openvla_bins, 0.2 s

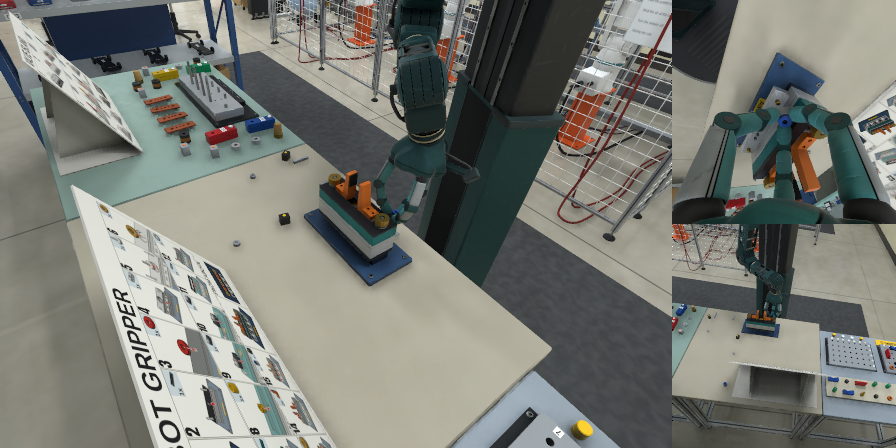R 110 -22 693, -29 81 51, -76 13 -64, 12, tips 0 -15 151, 14 8 151, -11 6 150. Base. Camera 551, 4 -73 -68

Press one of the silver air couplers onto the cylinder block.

129 129 127 128 128 128 0 128 128 128 128 128 128 128 128 128 128 128 128
